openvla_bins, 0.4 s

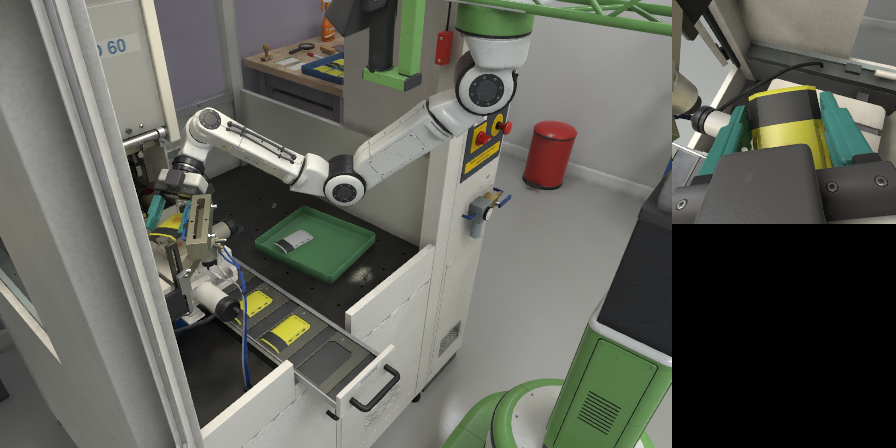R -355 7 1063, -21 92 -33, -97 -16 19, 65. Camera 962, 0 -82 -57

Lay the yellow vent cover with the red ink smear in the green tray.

158 112 155 129 156 148 162
